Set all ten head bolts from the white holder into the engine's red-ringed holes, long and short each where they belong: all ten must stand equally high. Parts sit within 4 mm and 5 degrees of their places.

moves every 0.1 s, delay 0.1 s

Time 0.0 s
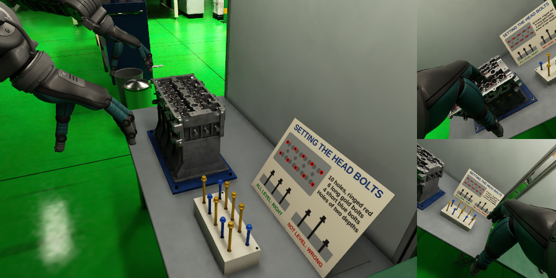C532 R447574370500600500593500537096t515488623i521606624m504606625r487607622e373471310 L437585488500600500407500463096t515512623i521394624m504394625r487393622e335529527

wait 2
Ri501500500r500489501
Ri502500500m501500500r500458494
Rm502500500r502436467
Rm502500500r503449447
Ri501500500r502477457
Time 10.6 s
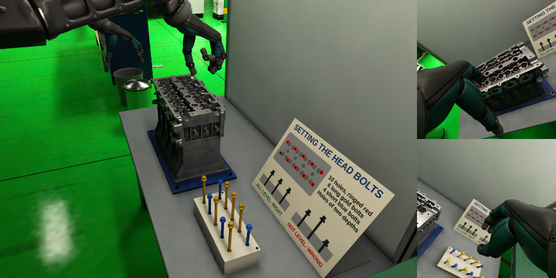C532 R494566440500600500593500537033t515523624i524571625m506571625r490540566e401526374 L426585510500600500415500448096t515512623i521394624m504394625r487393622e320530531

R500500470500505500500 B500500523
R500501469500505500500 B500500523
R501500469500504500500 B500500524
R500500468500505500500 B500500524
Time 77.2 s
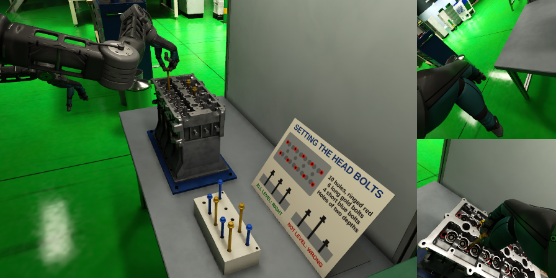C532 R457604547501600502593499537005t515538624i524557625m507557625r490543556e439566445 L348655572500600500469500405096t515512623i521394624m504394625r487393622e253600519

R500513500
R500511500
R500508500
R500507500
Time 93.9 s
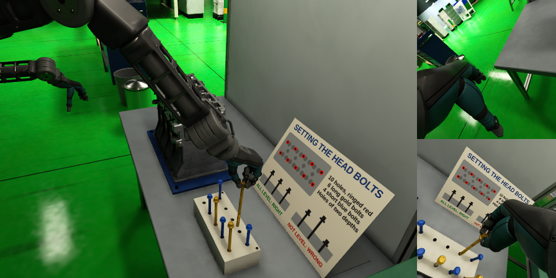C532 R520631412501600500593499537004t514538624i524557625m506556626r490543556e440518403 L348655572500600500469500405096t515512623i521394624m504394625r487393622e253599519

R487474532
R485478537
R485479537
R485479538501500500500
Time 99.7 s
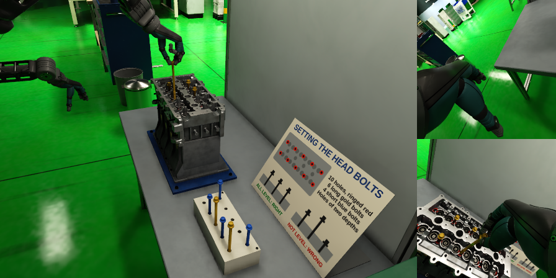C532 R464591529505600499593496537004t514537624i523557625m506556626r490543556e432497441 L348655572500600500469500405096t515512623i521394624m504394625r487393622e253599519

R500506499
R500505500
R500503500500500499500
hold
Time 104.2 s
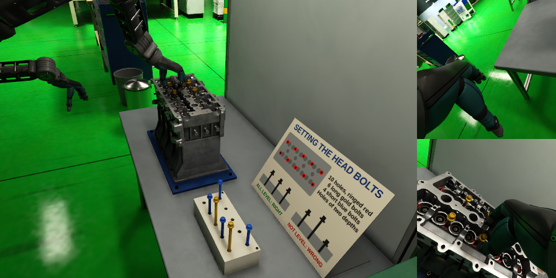C532 R464617528505600499593495537024t515527625i523566625m506566625r490540565e435508452 L348655572500600500469500405096t515512623i521394624m504394625r487393622e253599519

Re509512489
Re514521483
Re514523480
Re512522482
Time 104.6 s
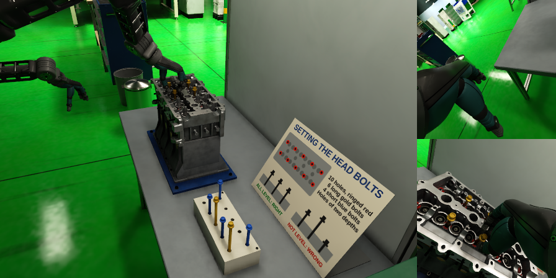C532 R464617528505600499593495537024t515527625i523566625m506566625r490540566e438513448 L348655572500600500469500405096t515512623i521394624m504394625r487393622e253599519

Re511524483
Re509522486
hold
hold
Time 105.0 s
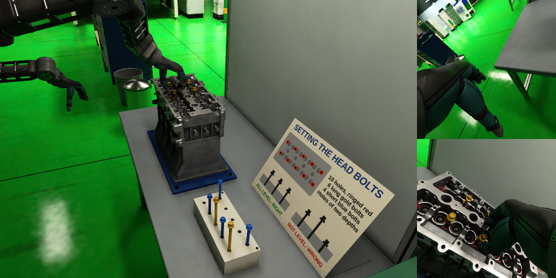C532 R464617528505600499593495537024t515527625i523566625m506566625r490540566e442522442 L348655572500600500469500405096t515512623i521394624m504394625r487393622e253599519

hold
R500496499
R500490499e498491498
R501481499e497485497
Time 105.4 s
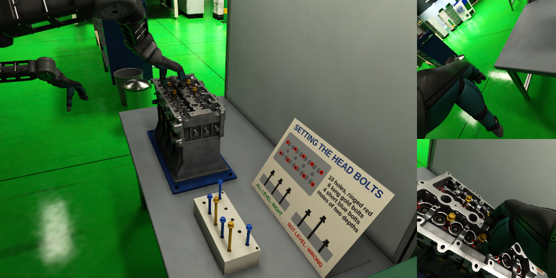C532 R464616528505600499593495537024t515527625i523566625m506566625r490540566e443522441 L348655572500600500469500405096t515512623i521394624m504394625r487393622e254599519

R501473499e498486491
R503468490e501492477
R507468479e505504462
R511476466e508522446
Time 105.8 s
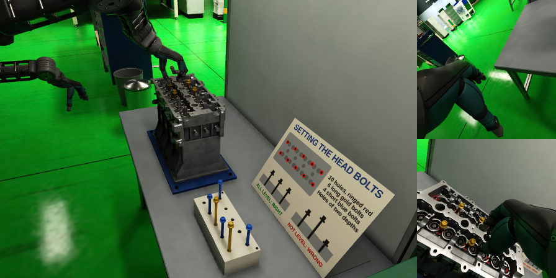C532 R465605525506600499593495537024t515527625i523566625m506566625r490540566e442518436 L348655572500600500469500405096t515512623i521394624m504394625r487393622e253599519

R515486459
R513494461
R510496467500500501500
R508497473e491575463
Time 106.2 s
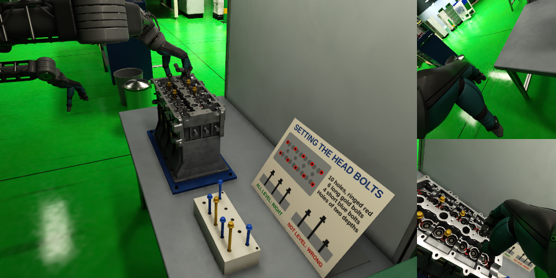C532 R470599510505600499593495537024t515527625i523566625m506566625r490540566e445531413 L348655572500600500469500405096t515512623i521394624m504394625r487393622e254599519

R509498469
R513497460499500501500
R517497451
R519497449
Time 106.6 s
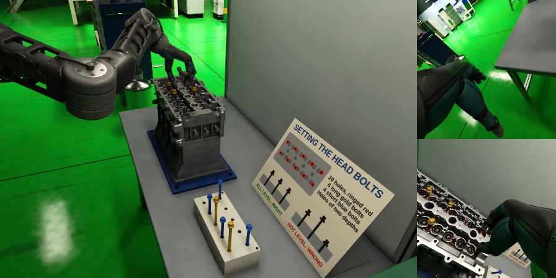C532 R475598496503600500593497538024t515527625i523566625m506566625r490540566e438562399 L348654572500600500469500405096t515512623i521394624m504394625r487393622e253600519

R518498450500501500500e471530471
R518501452500501501500e473521474
R518505452e474517476
R517508453500500501500
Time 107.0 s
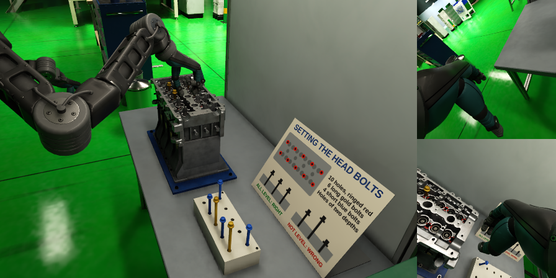C532 R481597478503600500593498537024t515527625i523566625m506566625r490540566e426576387 L348654572500600500469500405096t515512623i521394624m504394625r487393622e253599519

R516512453
R516516455500500501500
R516520457
R515524459
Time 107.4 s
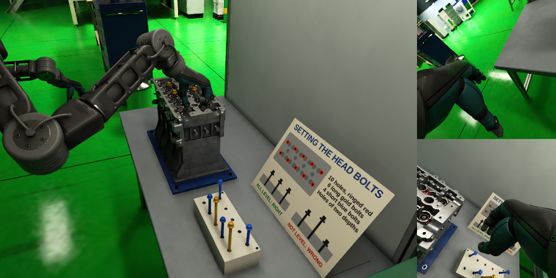C532 R489603457501600500593499537024t515527625i523566625m506566625r490540566e415583379 L348655572500600500469500405096t515512623i521394624m504394625r487393622e253599519

R514527460500500501500e479505486
R514527460e481503487
R514526459e482503488
R513526457
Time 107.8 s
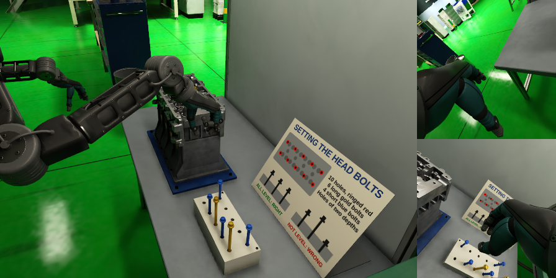C532 R495614440500600500593500537024t515527625i523566625m506566625r490540566e407585373 L348655572500600500469500405096t515512623i521394624m504394625r487393622e253599519

R512528458
R513529461
R513533466
R511539472
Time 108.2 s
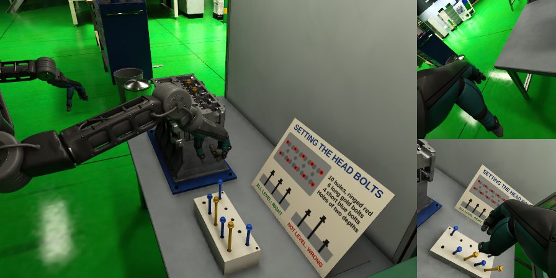C532 R499624426500600500593500537024t515527625i523566625m506566625r490540566e400587370 L348655572500600500469500405096t515512623i521394624m504394625r487393622e253599519

R507544481
R503545490
R502541496
R501534498
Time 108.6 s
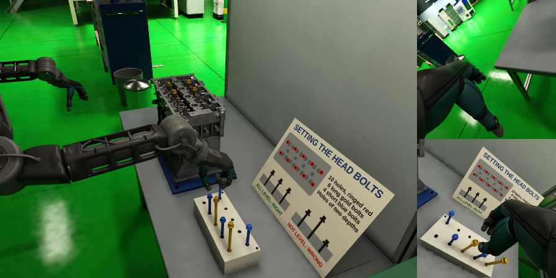C532 R503643417500600500593500537024t515527625i523566625m506566625r490540566e398591371 L348655572500600500469500405096t515512623i521394624m504394625r487393622e253599519

R501524499
R501516500
R500509500
R500504500
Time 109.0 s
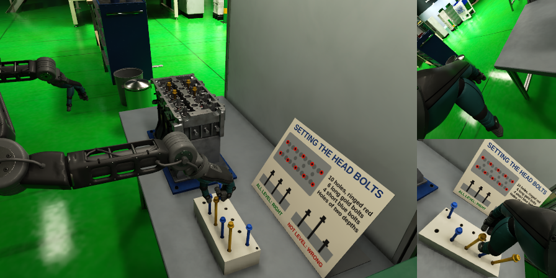C532 R503652417500600500593500537024t515527625i523566625m506566625r490540566e398593374 L348655572500600500469500405096t515512623i521394624m504394625r487393622e253599519

hold
R500500500
hold
Re499503503
R500500500e495514512
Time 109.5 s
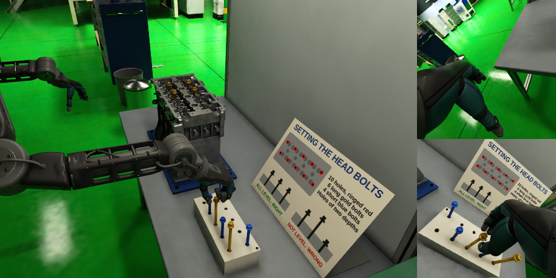C532 R503653417500600500593500537024t515527625i523566625m506566625r490540566e397594374 L348655572500600500469500405096t515512623i521394624m504394625r487393622e253599519

Re492523522
Re491526527
Re493523529
Re494522530
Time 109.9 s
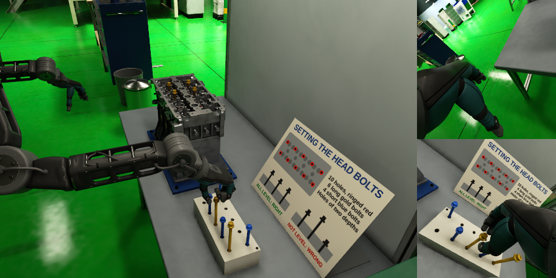C532 R503653417500600500593500537024t515527625i523566625m506566625r490540566e395601382 L348655572500600500469500405096t515512623i521394624m504394625r487393622e253599519

Re495520532
Re497518533
Re498512526
hold
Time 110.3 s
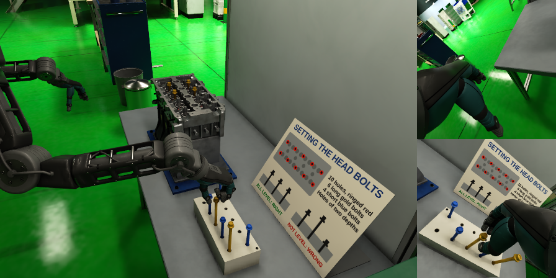C532 R503653417500600500593500537024t515527625i523566625m506566625r490540566e392609394 L348655572500600500469500405096t515512623i521394624m504394625r487393622e253599519

hold
hold
Rt500506500i500495500m500495500
hold
